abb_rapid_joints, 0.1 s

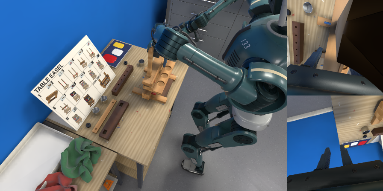R joints 85 75 -115 127 24 -50 -100, 456 -306 147, 68 1 -74, -1 100 0, 28. L joints 108 1 -125 83 116 -60 -20, 459 -26 175, 1 0 -100, -100 -1 -1, 70. Torso joints 423. Base. Camera 248 690 921, 21 -53 -82, -92 -39 1
T_ROB_R: MoveAbsJ [85.0,75.2,-114.9,126.7,23.9,-50.1,-99.6], vmax, fine, tool0;
T_ROB_R: g_MoveTo 27.8;
T_ROB_L: MoveAbsJ [108.2,0.6,-124.8,82.7,115.5,-60.2,-19.8], vmax, fine, tool0;
T_ROB_L: g_MoveTo 69.7;
Set_torso [423.3];
Set_base [0.0,0.0,0.0];

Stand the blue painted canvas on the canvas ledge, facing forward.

T_ROB_L: MoveAbsJ [108.5,0.7,-124.7,82.8,115.6,-60.4,-19.8], vmax, fine, tool0;
Set_base [-0.1,0.0,0.0];
